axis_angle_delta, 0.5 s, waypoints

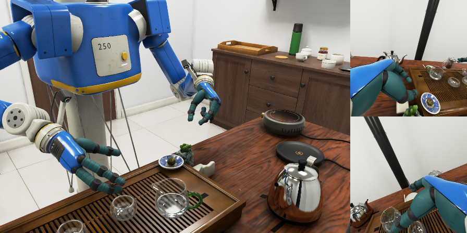R 558 -336 193, 52 72 -45, 81 -59 -1, 96, tips 15 -12 123, 21 106 124, 4 106 125. L 507 6 174, 0 -78 -63, -100 0 -1, 13, tips 16 -27 123, 16 -66 124, 6 -44 73. Camera 975 -633 521, -60 69 -39, 75 66 1

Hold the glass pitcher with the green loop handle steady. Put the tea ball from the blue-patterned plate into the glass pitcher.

right position: 0.8 1.0 -2.4; rotation: -0.77 0.14 0.63 1.4; index: 0.0 0.0 0.0; middle: 0.0 0.0 0.0
left position: -0.2 -1.6 -2.4; rotation: 0.96 0.29 -0.01 1.2; gripper: 2.0; thumb: 0.0 0.4 0.1; index: -0.1 -0.5 0.1; middle: 0.0 0.0 0.0
